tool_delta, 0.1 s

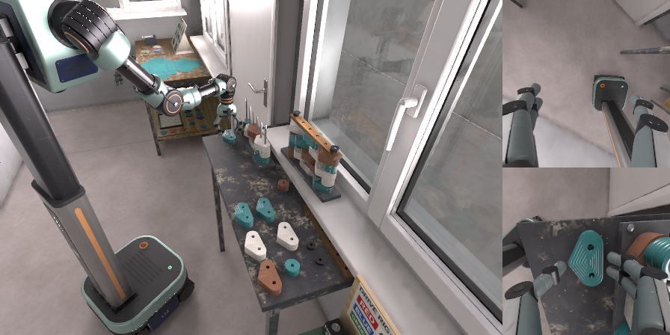R -109 733 1191, 0 100 0, 95 0 30, 60, tips 0 -38 145, 12 38 147, -12 38 147. L -622 605 1414, 0 100 0, 78 0 -62, 126, tips 0 75 145, 12 -74 147, -12 -74 147. Base. Camera 782, 0 62 78, 100 0 0

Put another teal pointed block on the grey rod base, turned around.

R498500506500500500491t500503499i500497499m500497499 L500500500500500500500 B500500500
